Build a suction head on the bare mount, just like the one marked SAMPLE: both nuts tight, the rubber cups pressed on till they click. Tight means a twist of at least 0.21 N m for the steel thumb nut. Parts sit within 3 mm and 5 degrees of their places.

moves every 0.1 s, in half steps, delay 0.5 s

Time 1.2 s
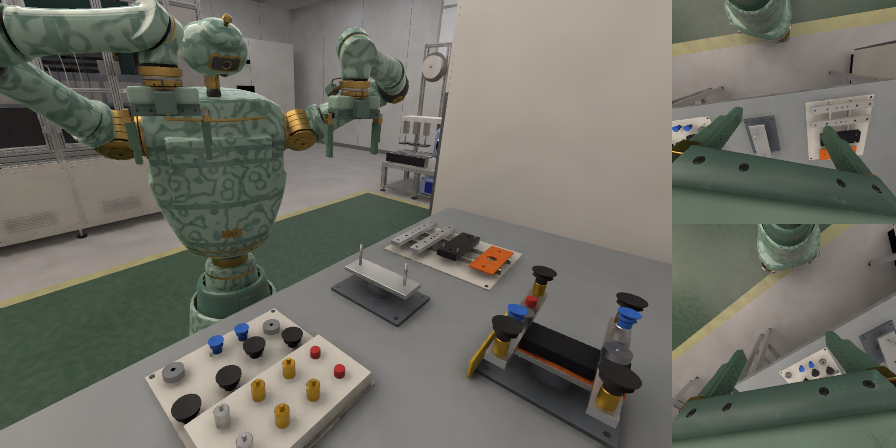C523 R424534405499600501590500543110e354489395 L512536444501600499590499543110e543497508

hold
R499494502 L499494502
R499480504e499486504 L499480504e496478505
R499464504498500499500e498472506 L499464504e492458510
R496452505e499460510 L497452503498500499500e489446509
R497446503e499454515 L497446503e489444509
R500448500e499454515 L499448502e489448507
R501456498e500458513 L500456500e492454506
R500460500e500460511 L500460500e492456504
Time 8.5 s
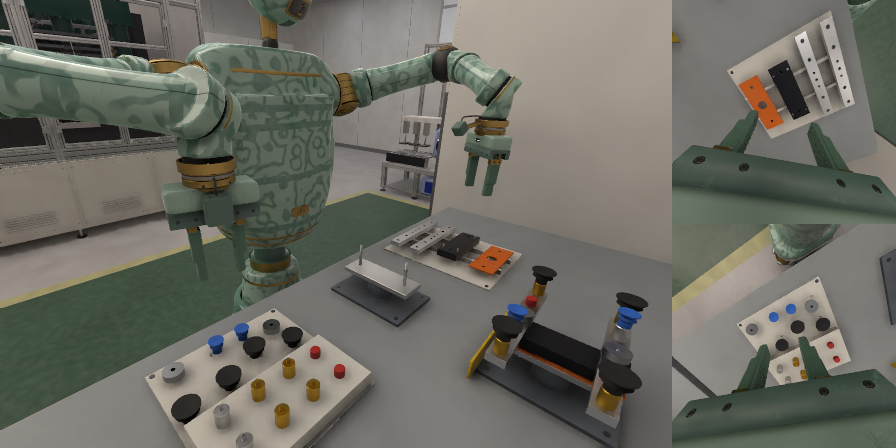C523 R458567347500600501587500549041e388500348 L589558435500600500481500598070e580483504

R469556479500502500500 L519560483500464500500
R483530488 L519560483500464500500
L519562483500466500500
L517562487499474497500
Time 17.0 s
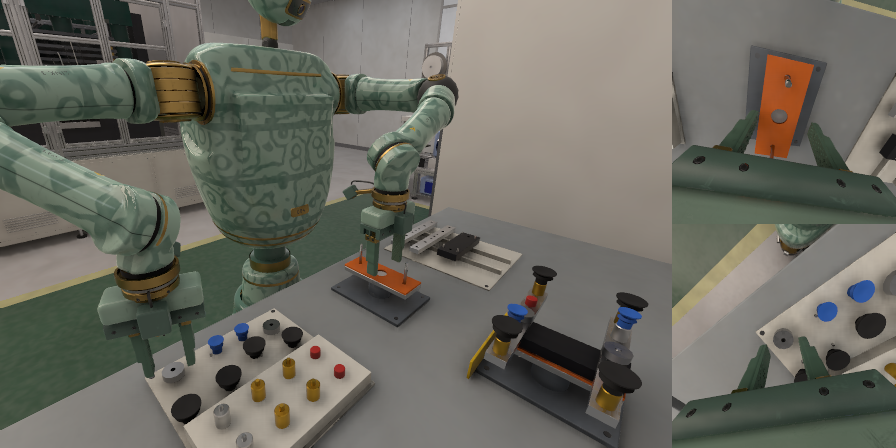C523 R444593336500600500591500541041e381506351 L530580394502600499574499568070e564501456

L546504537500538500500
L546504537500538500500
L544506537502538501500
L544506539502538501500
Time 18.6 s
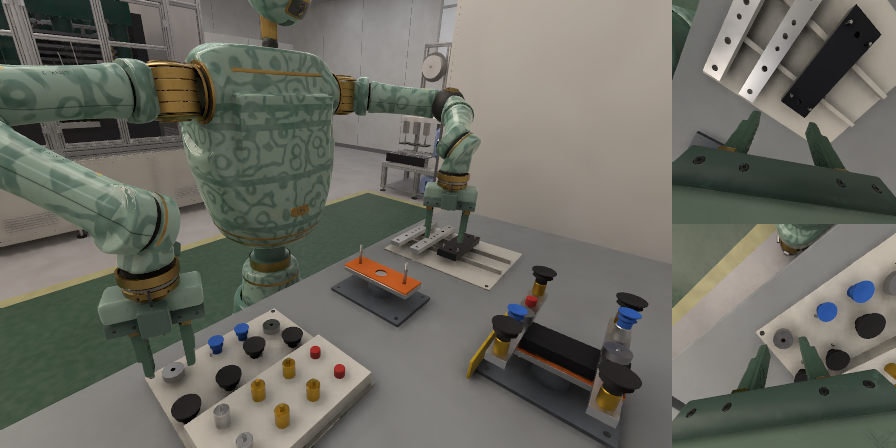C523 R444593336500600500591500541041e381506351 L570583427501600500591499459064e582510498

L526512522501510498500
hold
hold
hold
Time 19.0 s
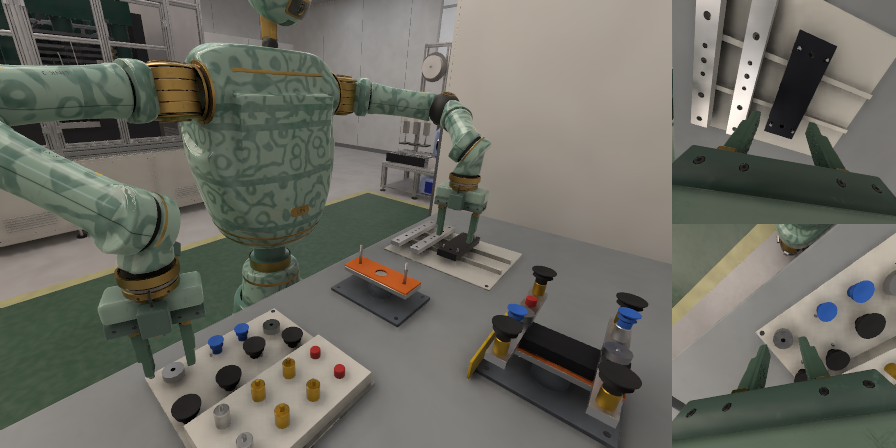C523 R444593336500600500591500541041e381506351 L580586435500600500577500436064e582513507

L497510501
L496522501498500499500
L498530499
L498530499
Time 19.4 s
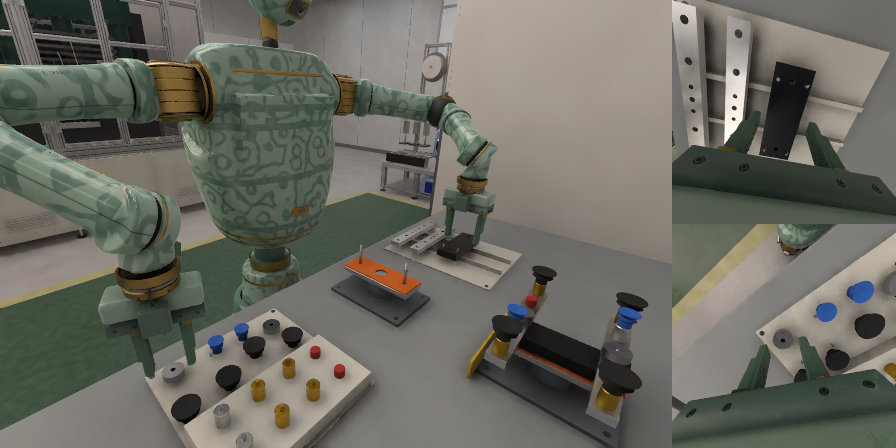C523 R444593336500600500591500541041e381506351 L585588439501600500572500431064e582514509

L500518500
L499506502
hold
L499500502
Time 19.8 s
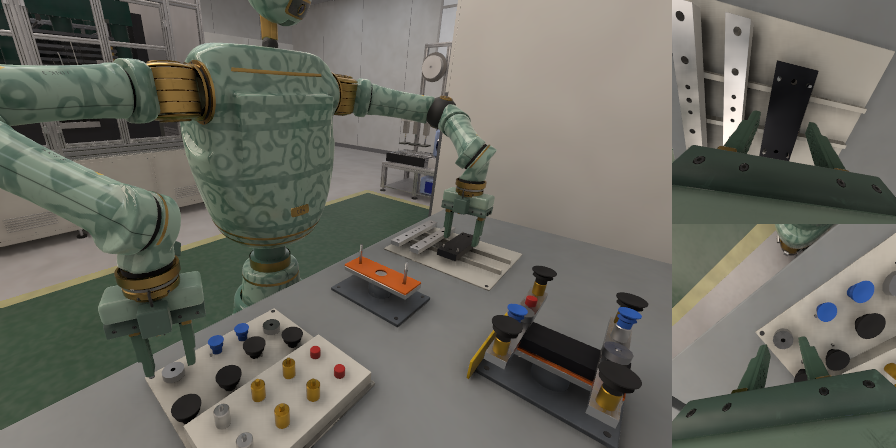C523 R444593336500600500591500541041e381506351 L584592439501600500572499431064e581516509

L500500500500500500460
L500500500500500500460
L500498500500500500460
L500498500500500500490
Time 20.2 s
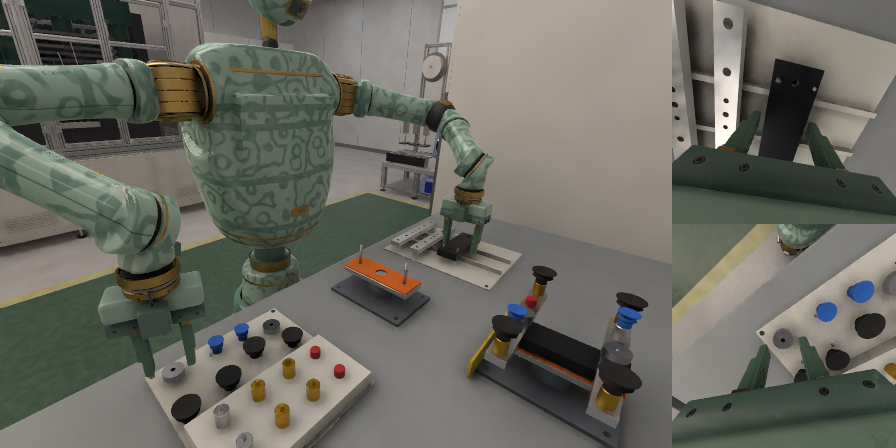C523 R444593336500600500591500541041e381506351 L584595439501600500572499431064e581517509

L496494499500498500490
L483470488500490500490
L467444474500482500500
L459442467500474500500
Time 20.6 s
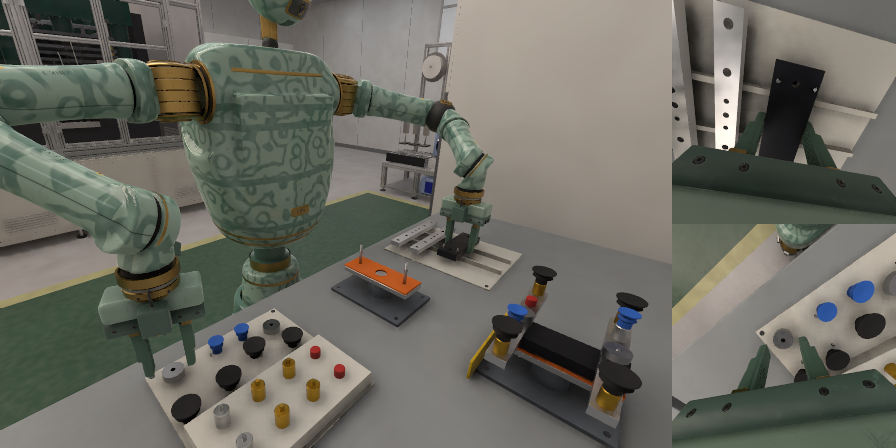C523 R444593336500600500591500541041e381506351 L584595439501600500572499431050e581518509

L456456463500466500500e502472463
L456468463499462502500e500476462
L457472466499464502500e499478461
L455474465500464500500
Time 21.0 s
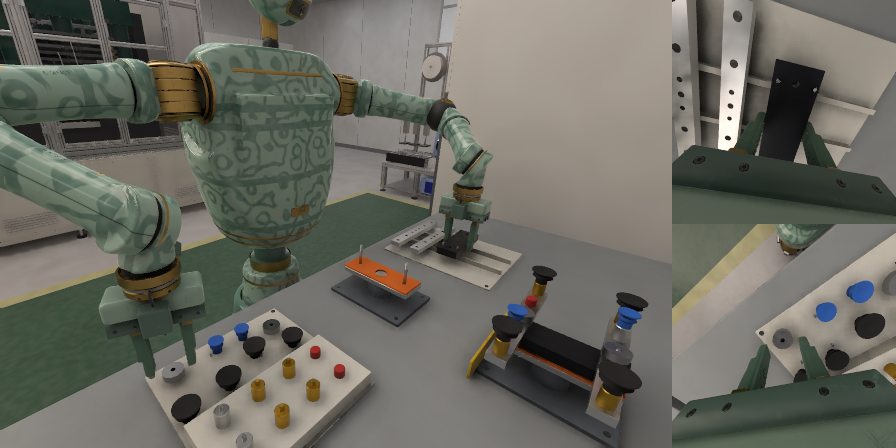C523 R444593336500600500591500541041e381506351 L581590436501600500577499436050e582515507

L455476465500462500500
L455478465500462500500
L455478465500464500500
L456480463500464500500
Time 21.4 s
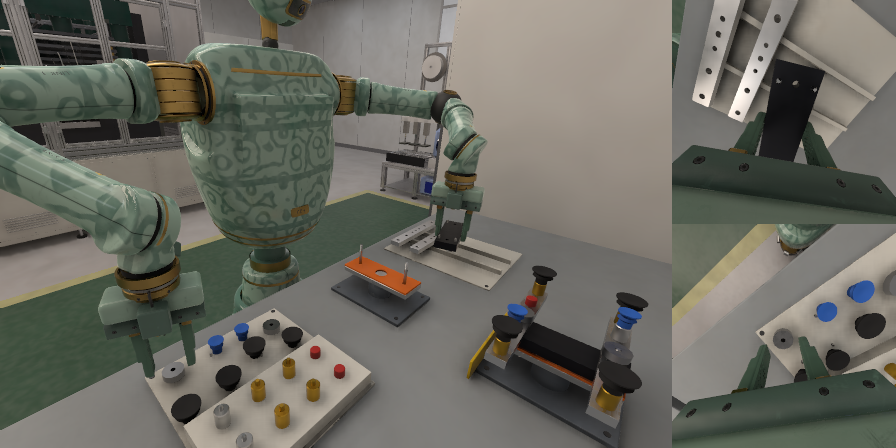C523 R444593336500600500591500541041e381506351 L572582428501600500591499459050e582510499

L455480465499464502500
L453480465499462502500
L453482465500462500500
L454484463498464499500
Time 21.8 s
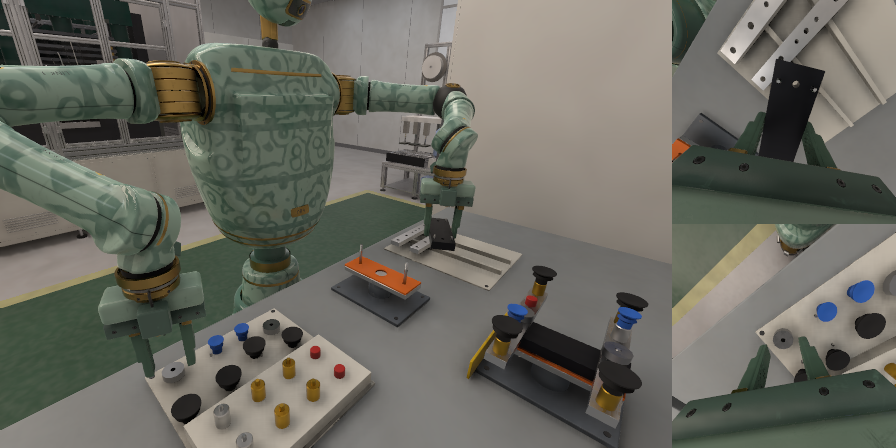C523 R444593336500600500591500541041e381506351 L562578420501600500599499486050e581506489

L454484463498464499500
L453484465500462500500
L454486463500462500500
L454488463500464500500
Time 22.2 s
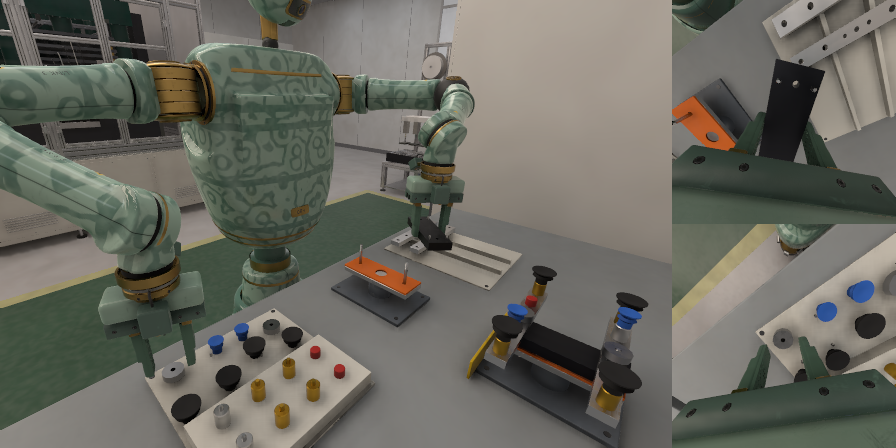C523 R444593336500600500591500541041e381506351 L552574412501600500599499515050e577501478

L454488463500464500500
L451490464500462500500
L451492464498464499500
L453500465497472501500
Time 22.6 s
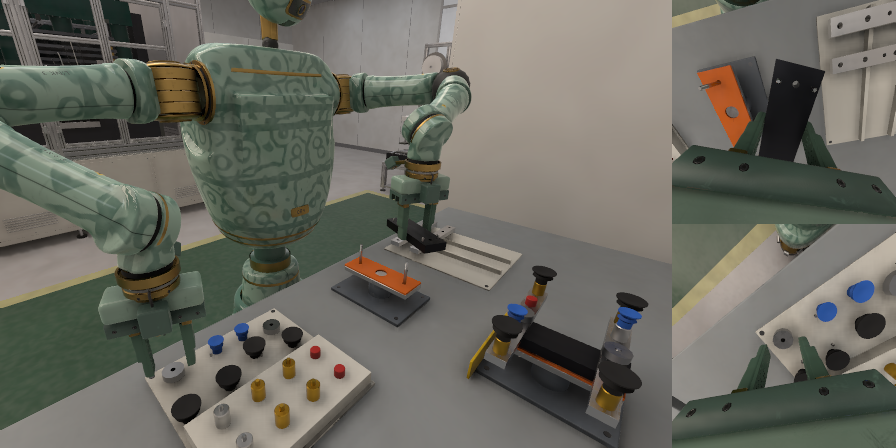C523 R444593336500600500591500541041e381506351 L542572404501600500591499542050e572497468

L459508467499482502500
L473508480500492500500
hold
hold
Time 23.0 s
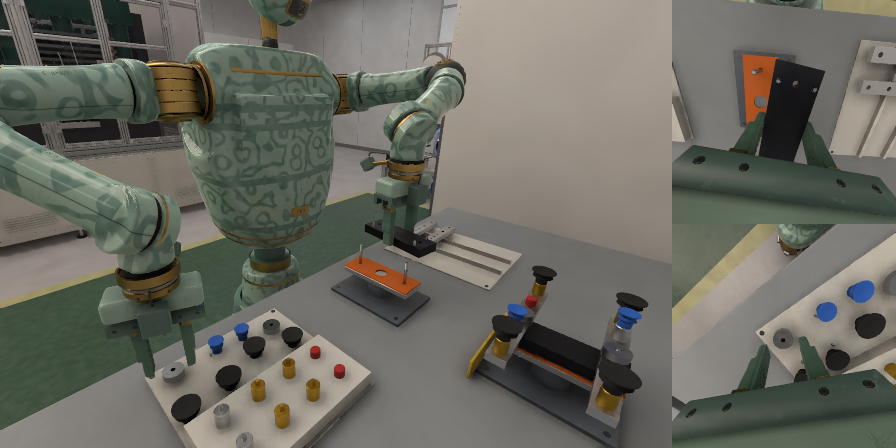C523 R444593336500600500591500541041e381506351 L532571396501600500575499566050e564494457

hold
hold
hold
L500502500
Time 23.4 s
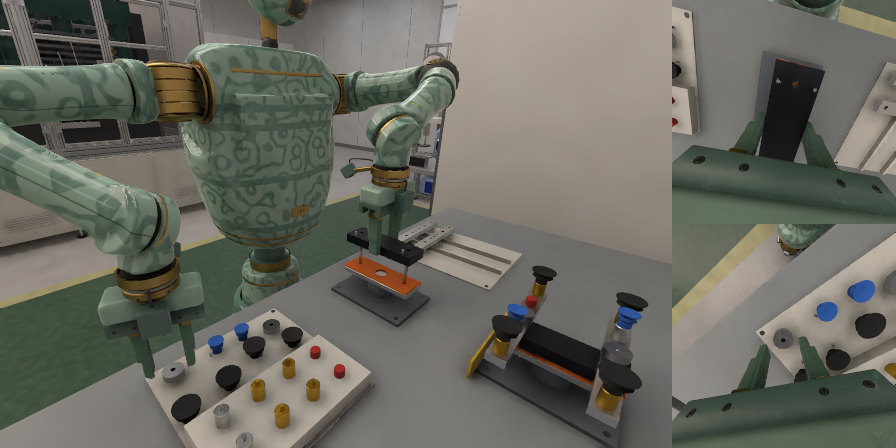C523 R444593336500600500591500541041e381506351 L526572391501600500569499572050e560495452

L502508501
L502512501
L499512502
L497514501
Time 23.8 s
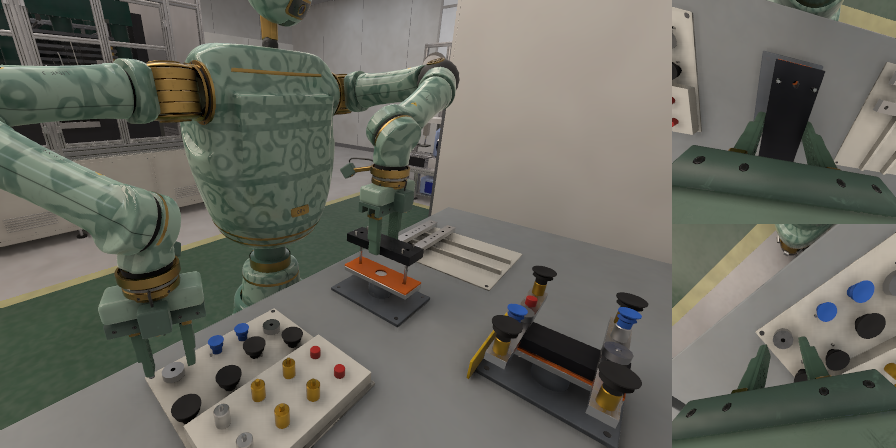C523 R444593336500600500591500541041e381506351 L526572391501600500570499572050e560495452

L499518502
L500520500
L499520502
L499522502
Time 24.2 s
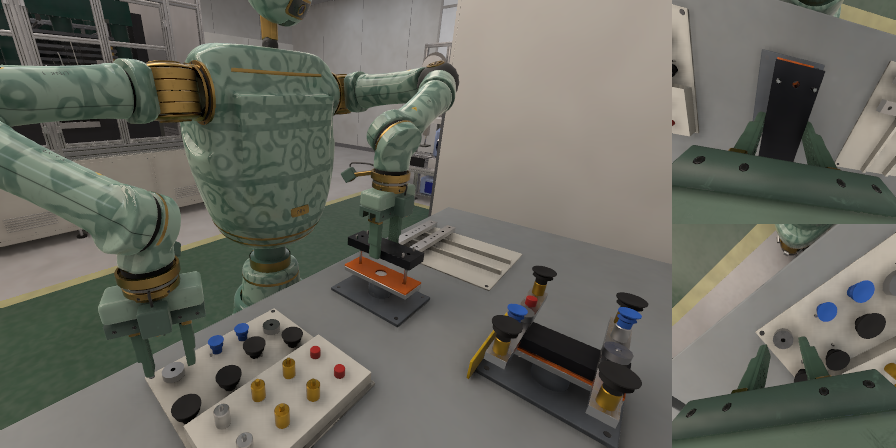C523 R444593336500600500591500541041e381506351 L526575391501600500570499572050e560497451

L499532502
L499542502501500498500
L499542502
L500526500
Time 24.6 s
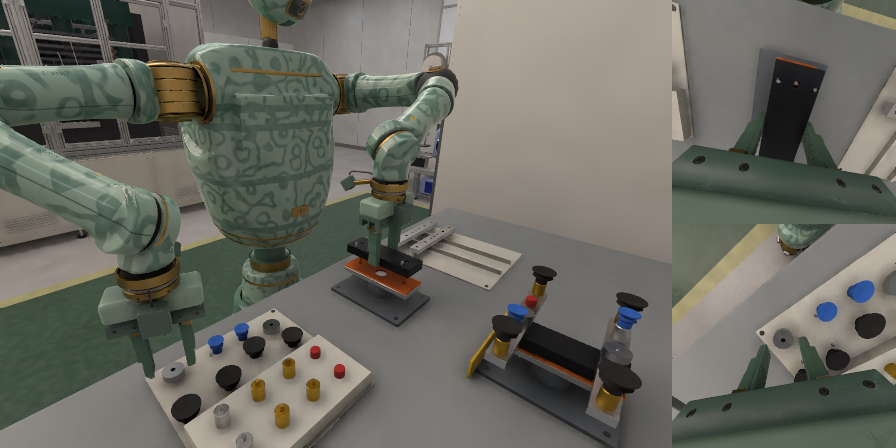C523 R444592336500600500591500541041e381506351 L526578391501600500570500572050e560499451

L499506502
hold
hold
hold
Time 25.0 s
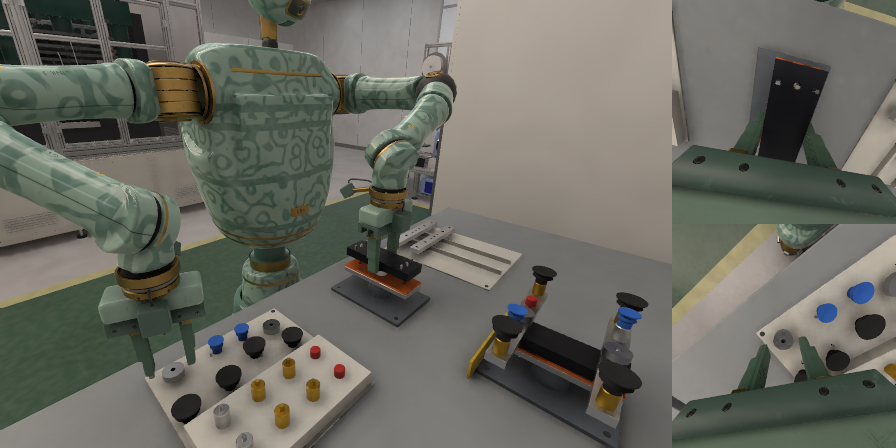C523 R444593336500600500591500541041e381506351 L526585391502600500569499572050e559503450

hold
L499496502
L499494502498500499500
hold
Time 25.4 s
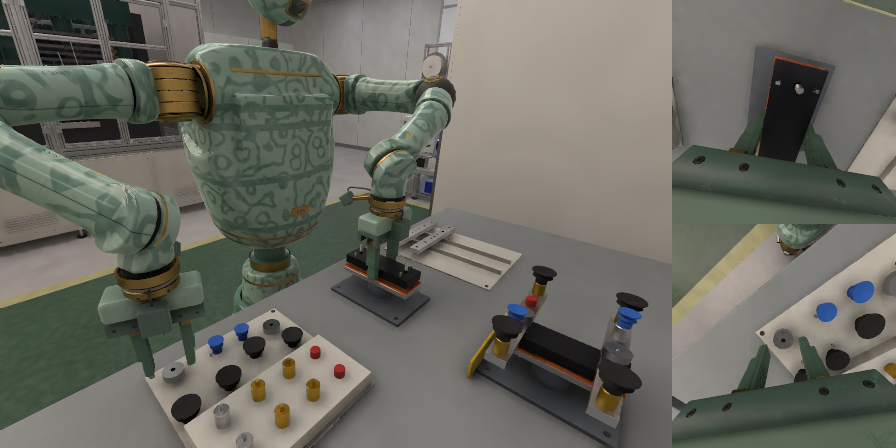C523 R444593336500600500591500541041e381506351 L526586391502600500570499572050e559504450

L500498500
L500504500
L499508502
L499510502
L499512502
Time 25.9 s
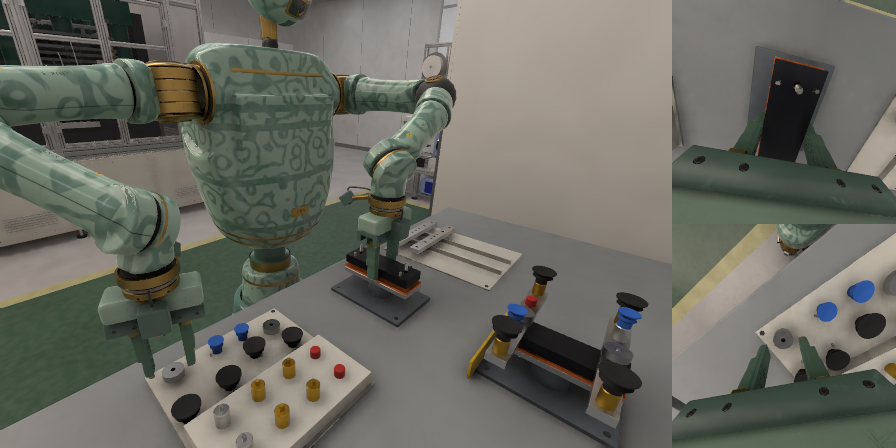C523 R444593336500600500591500541041e381506351 L526586391502600499570499572050e559504450

hold
hold
L499504502
L499498502
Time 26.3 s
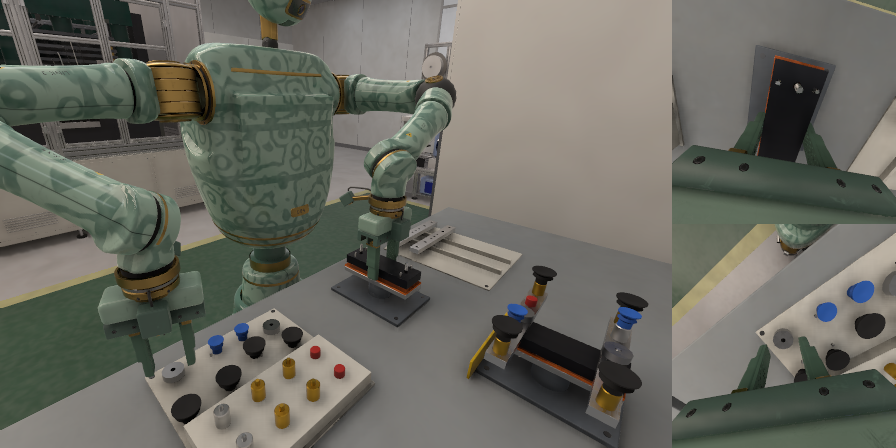C523 R444593336500600500591500541041e381506351 L526586391502600499570500572050e559504450

L499496502
L497494501
L497498501
L500504500
L500508500
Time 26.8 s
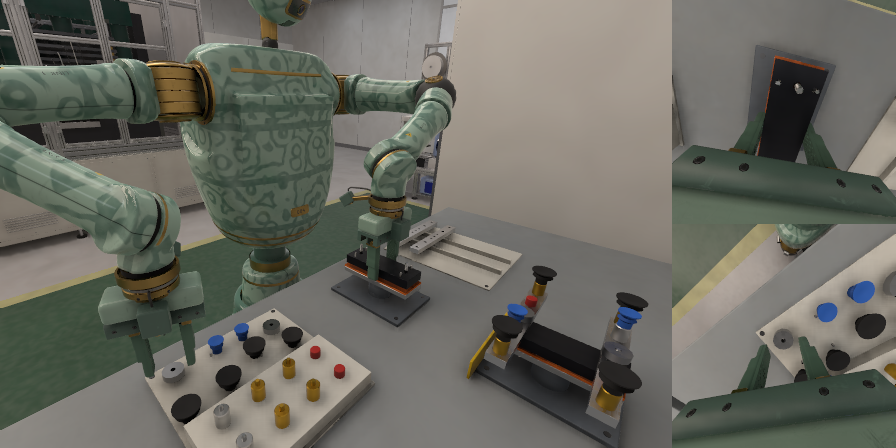C523 R444593336500600500591500541041e381506351 L526586391502600499570500572050e559504450

L500510500
L500512500
hold
hold
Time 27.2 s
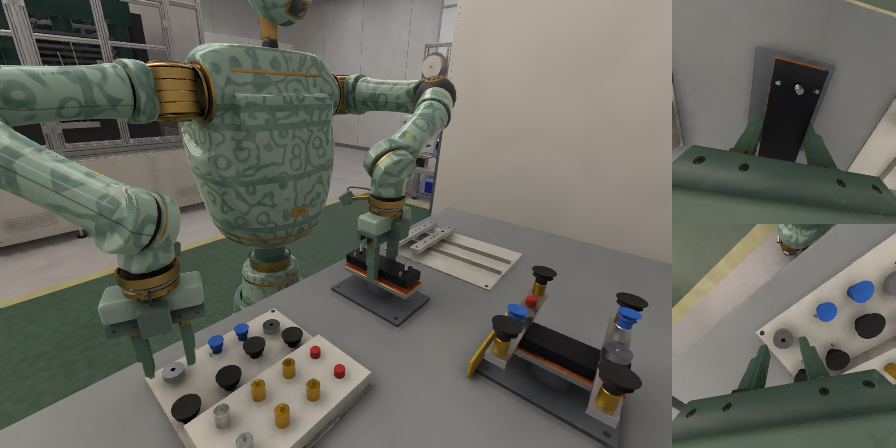C523 R444593336500600500591500541041e381506351 L526586391502600499570500572050e559504450

L500504500
L500498500
L500494500
L502494501499500497500
L500500500
L500506500
L500508500
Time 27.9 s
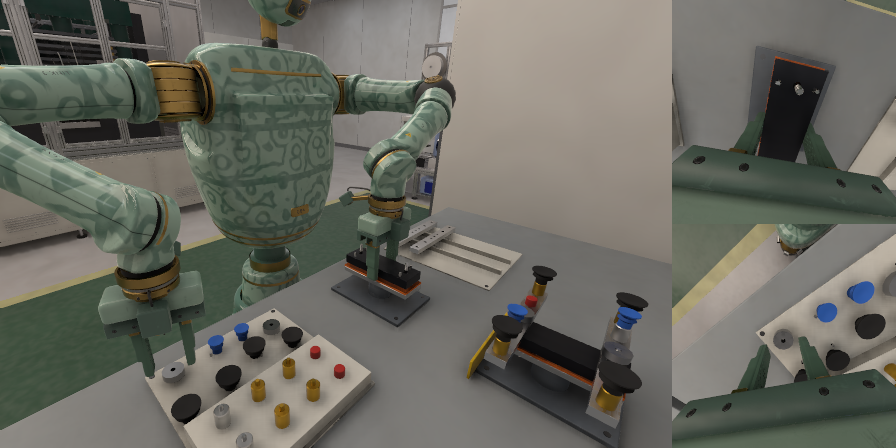C523 R444593336500600500591500541041e381506351 L526586391502600499570500572050e559504450

L500512500
hold
hold
L499504502
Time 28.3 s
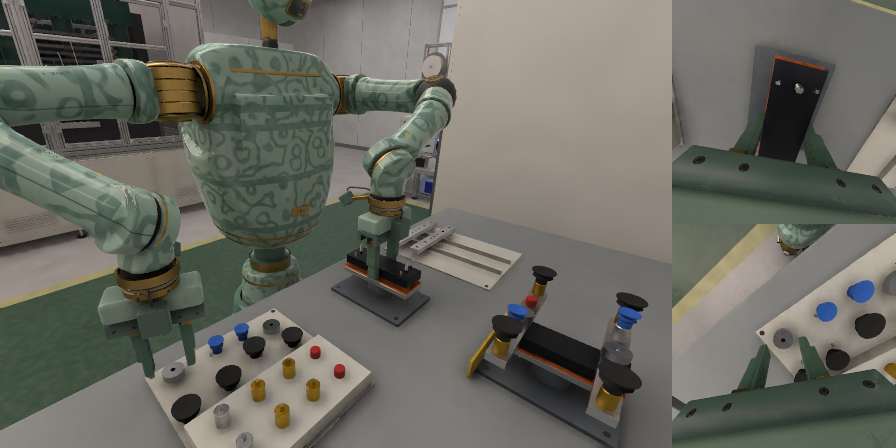C523 R444592336500600500591500541041e381506351 L526586391503600498569499572050e559504450

L499498502
L499494502
hold
L497500501
L499506502
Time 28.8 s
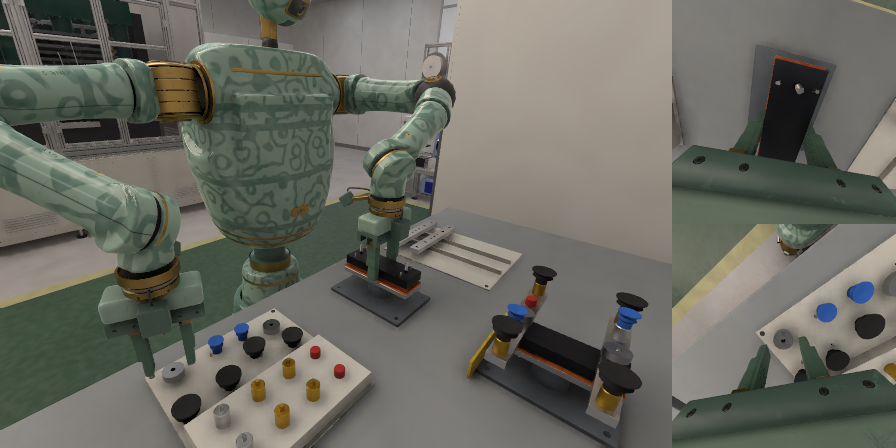C523 R444593336500600500591500541041e381506351 L526586391502600498569500572050e559504450

L499508502
L499510502
L499512502
hold
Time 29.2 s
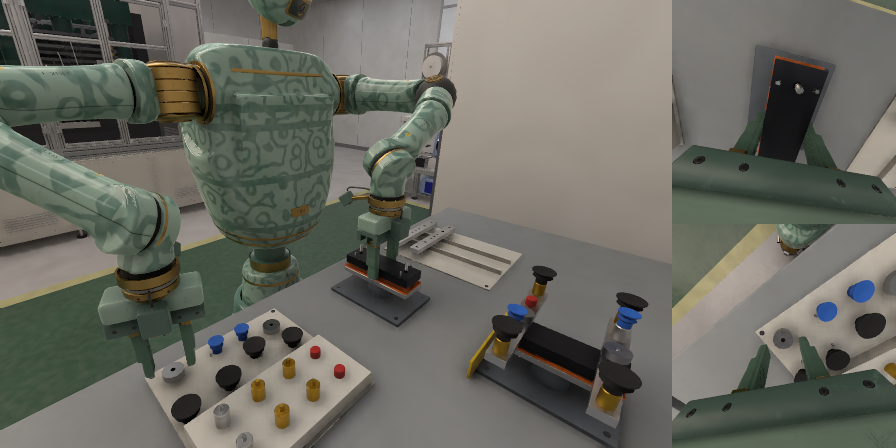C523 R444593336500600500591500541041e381506351 L526586391503600498570499572050e559504450

hold
L499504502
L499498502
L499494502
L500494500
L500498500
L500506500
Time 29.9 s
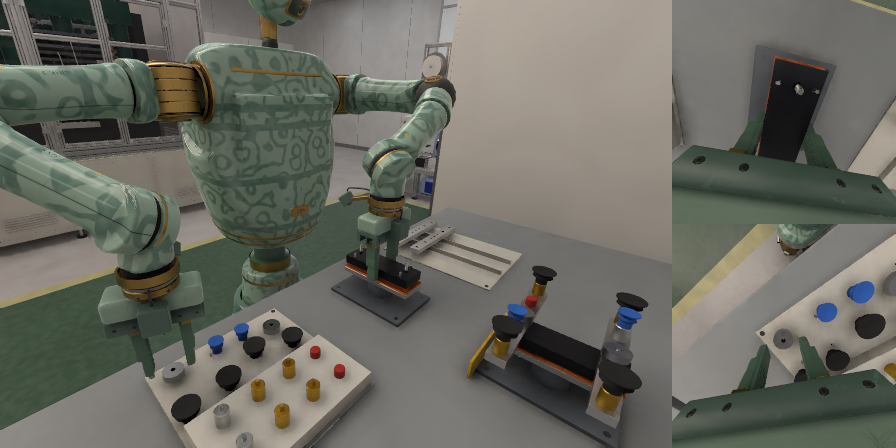C523 R444593336500600500591500541041e381506351 L526586391502600498569500572050e559504450

L500508500
L500510500
L500512500
hold
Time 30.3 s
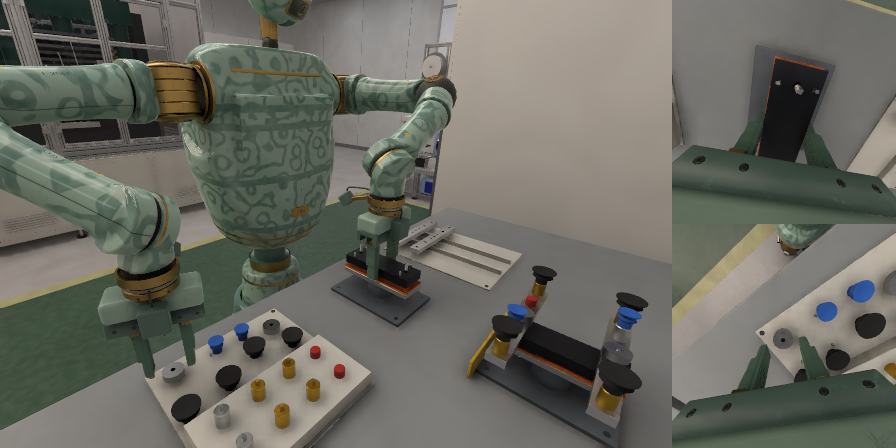C523 R444593336500600500591500541041e381506351 L526586391503600498569499572050e559504450

hold
L499504502
L499498502
L499494502
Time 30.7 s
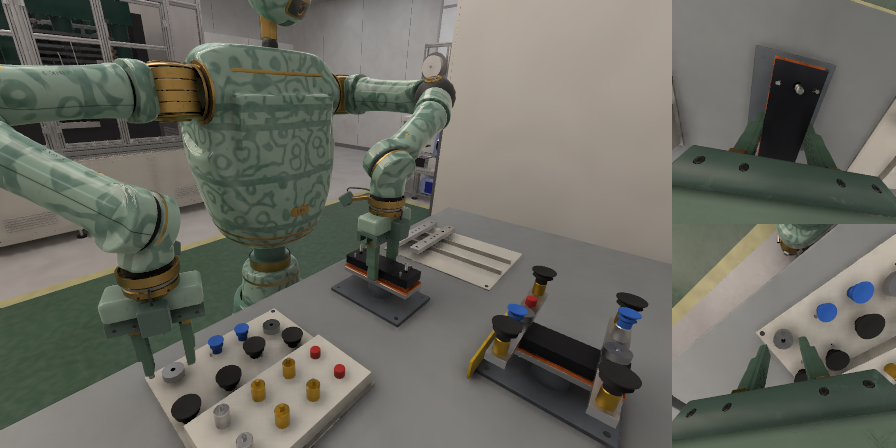C523 R444593336500600500591500541041e381506351 L526586391502600498569500572050e559504450

hold
L499500502
L501506503
L502508501
L502510501
L502512501
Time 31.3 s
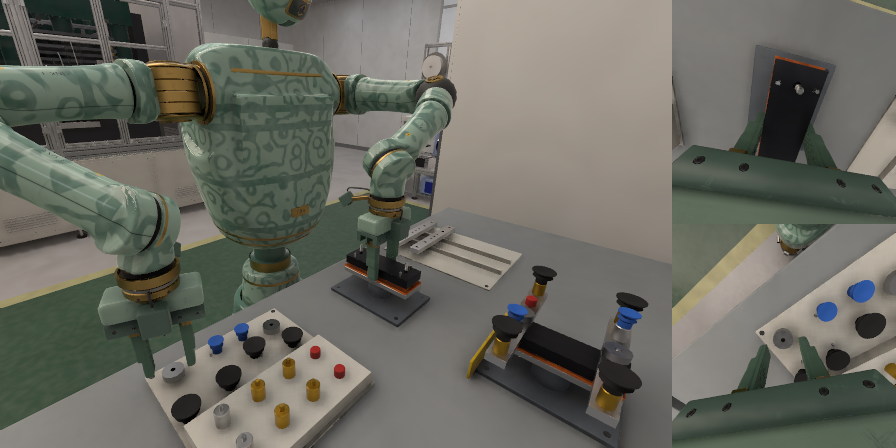C523 R444593336500600500591500541041e381506351 L526586391503600498569499572050e559504450

hold
hold
L501504503
L501500503500500500510
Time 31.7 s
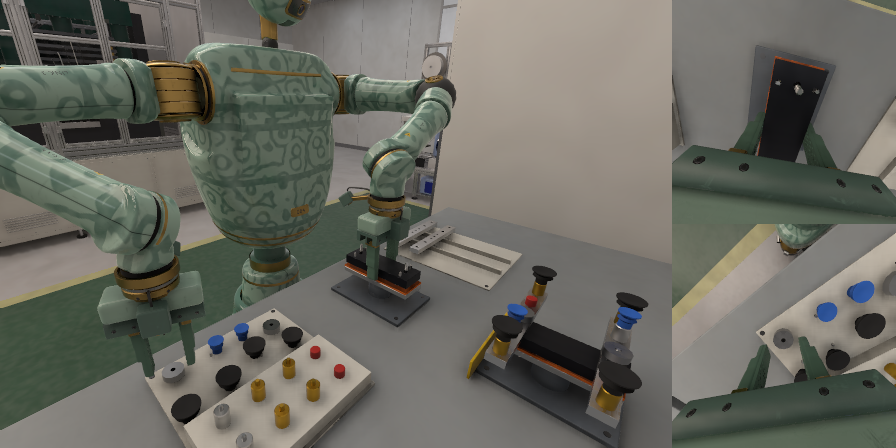C523 R444592336500600500591500541041e381506351 L526586391502600498570500572050e559504450

hold
L499500502
hold
L500498500500500500504
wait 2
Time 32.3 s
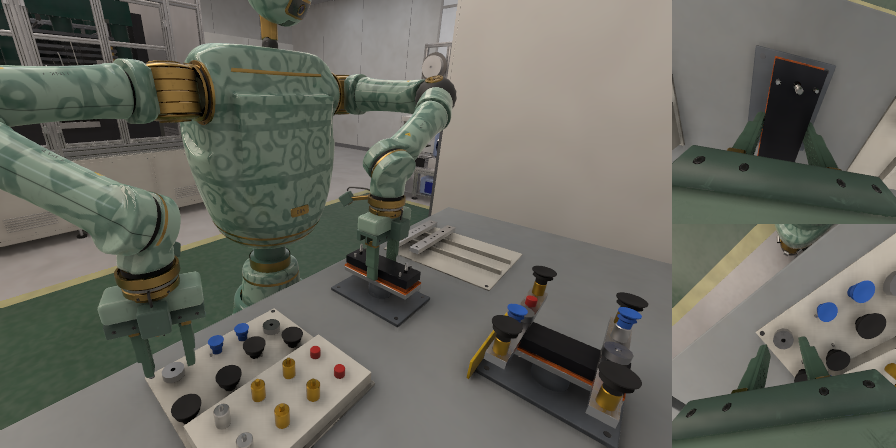C523 R444593336500600500591500541041e381506351 L526586391502600498570500572060e559504451

hold
L500460500
L502426505
L522440529500510500500
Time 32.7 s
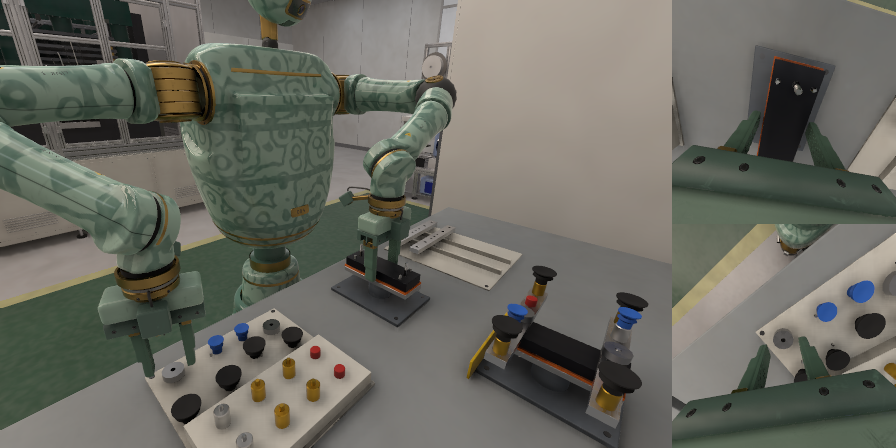C523 R444593336500600500591500541041e381506351 L526586391502600498570500572064e559504451

L540476554500520500500
L544496557502530501500
L537506551503536499500
L533510545503538499500
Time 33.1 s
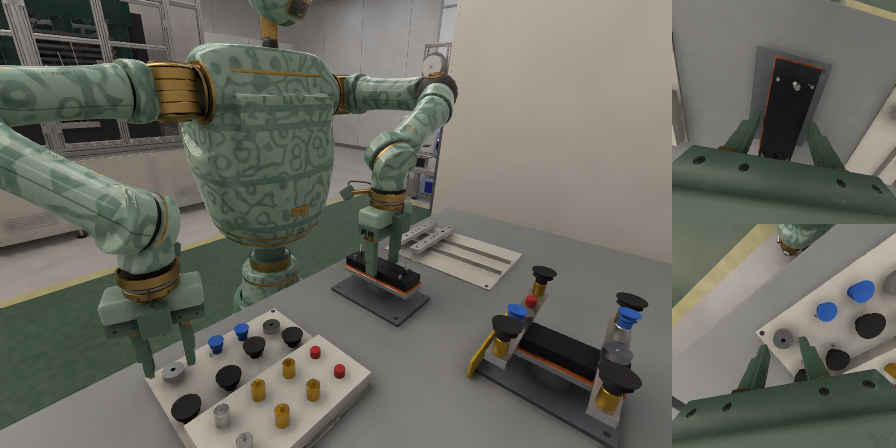C523 R444593336500600500591500541041e381506351 L527576392502600498570500571064e560499452

L533508545502536501473
L535508546502536501500
L535510546500538500500
L533510545501536498500
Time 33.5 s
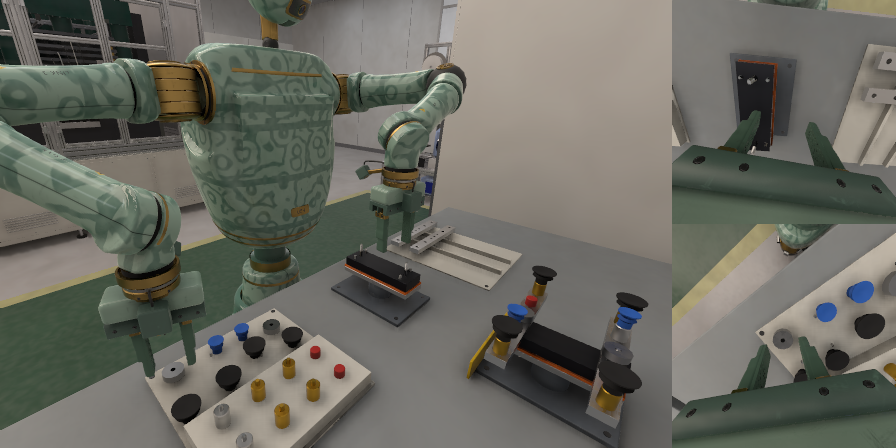C523 R444593336500600500591500541041e381506351 L536576404502600498585499553064e569497463

L532510543503536499500
L532510543502536501500
L533510545500536500500
L533510545500536500500
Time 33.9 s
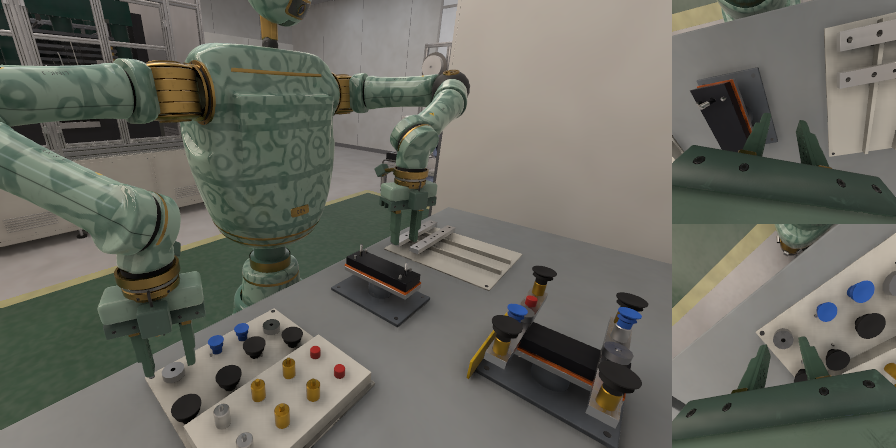C523 R444593336500600500591500541041e381506351 L542578412501600498595499531037e575501474

L532512543503538499500
L532512543503538499500
L532510543500536500500
L531510545500536500500
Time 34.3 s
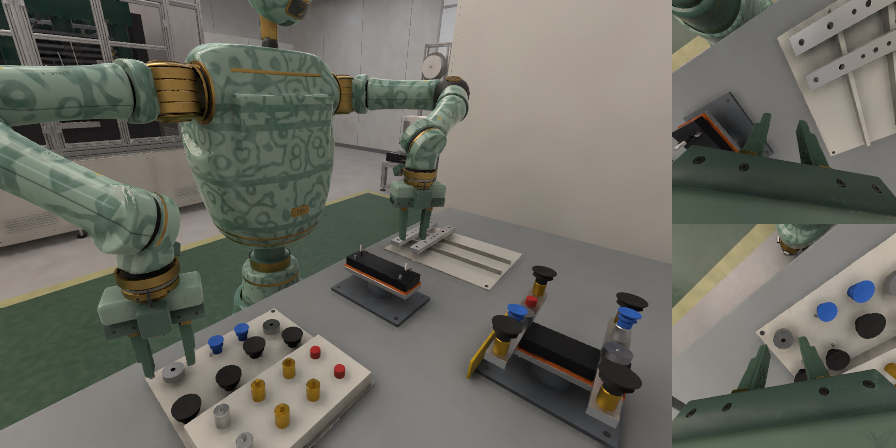C523 R444593336500600500591500541041e381506351 L549580421501600499600499503037e580503485

L533512545502536501500
L534512543502536501500
L532512543500536500500
L532514543501536498500
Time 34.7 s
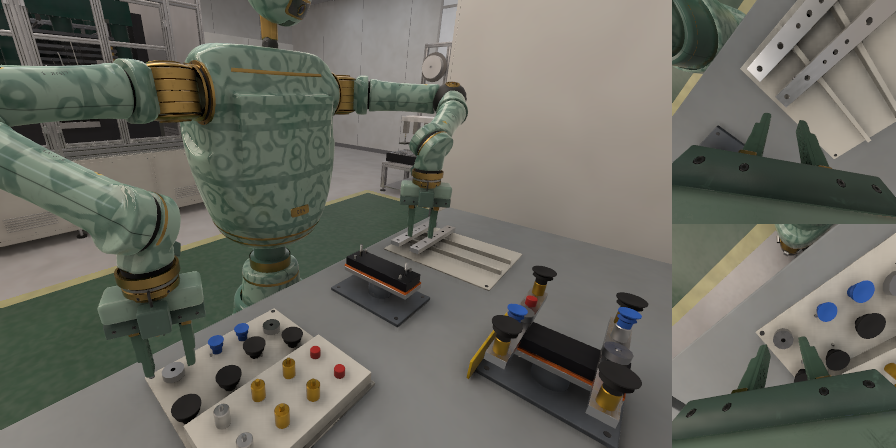C523 R444593336500600500591500541041e381506351 L557583432501600499596498472037e582506496

L534514543501536498500
L534518543500528500500
L530518542500520500500
L518512527
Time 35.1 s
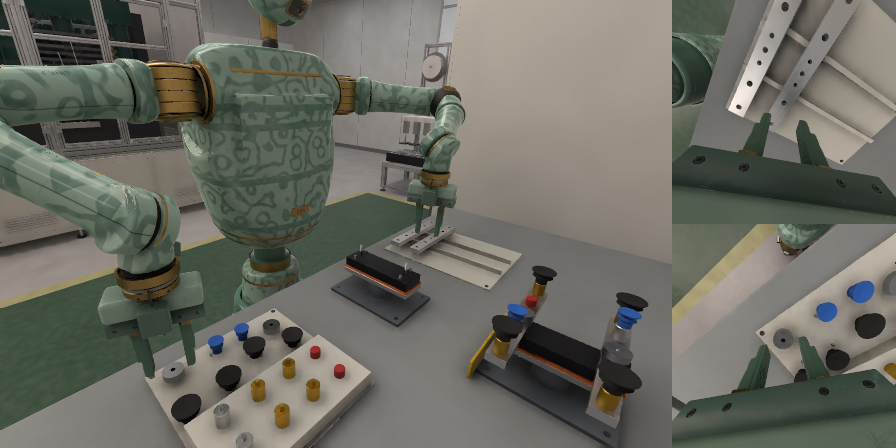C523 R444593336500600500591500541041e381506351 L564586442501600499585499447037e582509508

hold
hold
hold
L502510501
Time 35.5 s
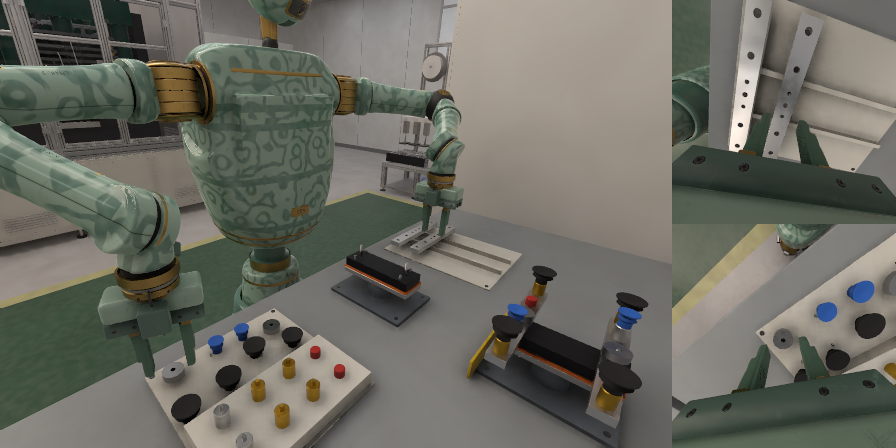C523 R444593336500600500591500541041e381506351 L571589450501600499573499432037e581511519

L503522503502502501500
L501524503
L498520499
L498512499
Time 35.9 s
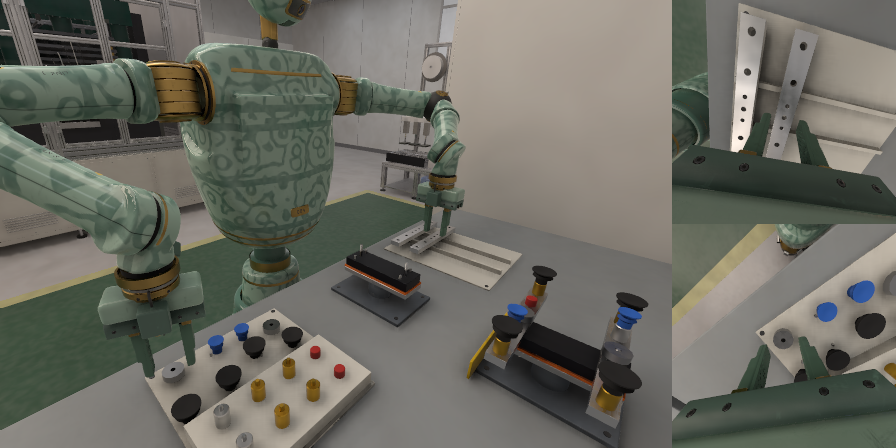C523 R444593336500600500591500541041e381506351 L571590451501600499573499431037e581511520

L499506502
hold
hold
L500498500500500500463
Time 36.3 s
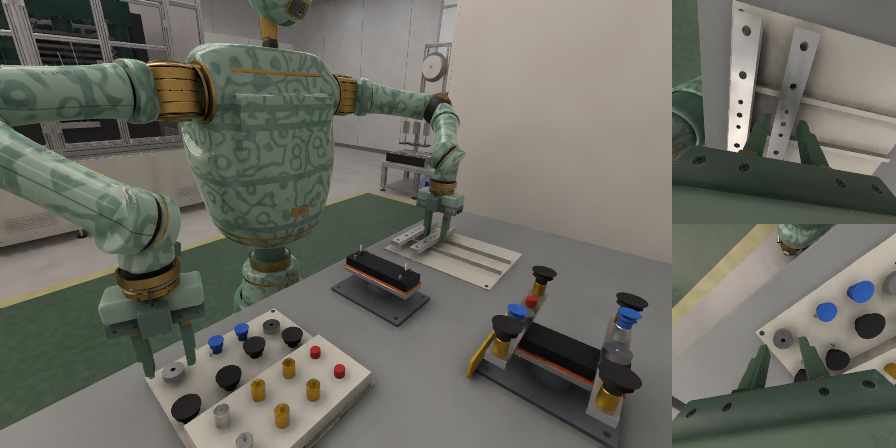C523 R444593336500600500591500541041e381506351 L572595451501600500572500431037e581513519

hold
hold
hold
L499494497
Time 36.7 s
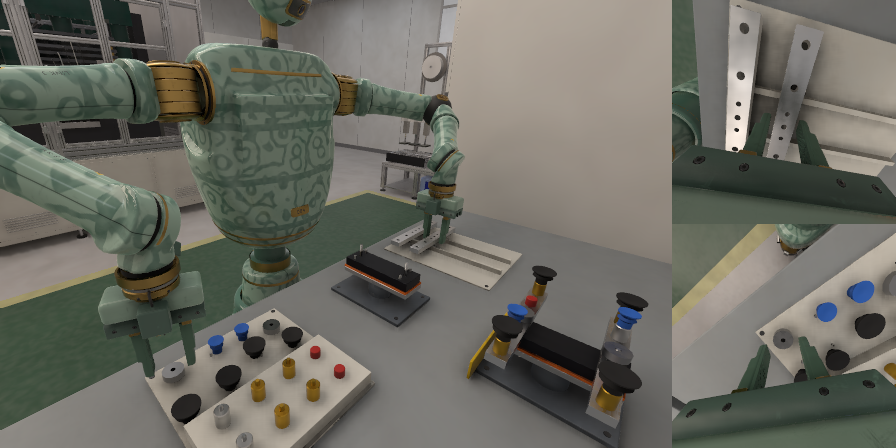C523 R444593336500600500591500541041e381506351 L572596451501600500572500431037e581514519

L493468485
L483440469
L470434445e508466448
L459444424500500500500e506468422
L454456414e502474410
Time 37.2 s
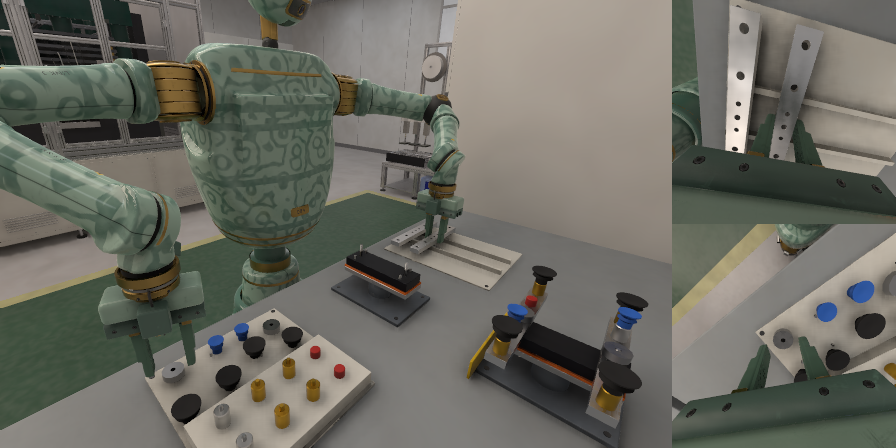C523 R444593336500600500591500541041e381506351 L572595451501600500572500431026e581514518

L455464410
L453466410
L451470409
L452472407
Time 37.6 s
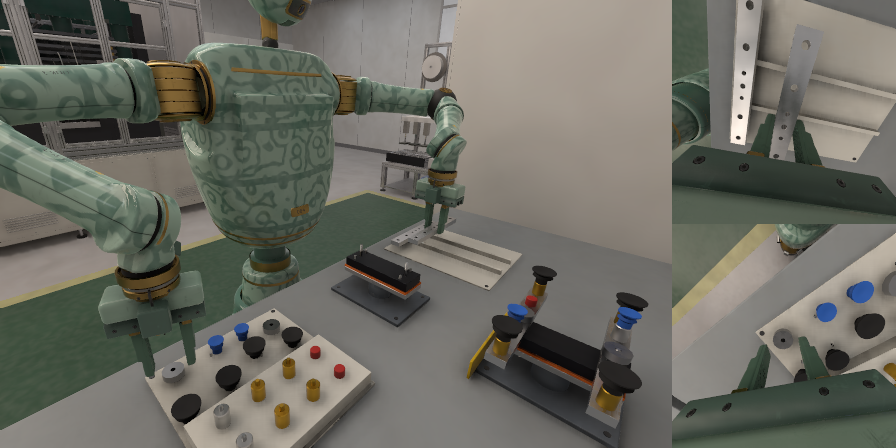C523 R444593336500600500591500541041e381506351 L566583440501600500572500431026e582508508

L452476407
L452480407
L452482407
L452486407
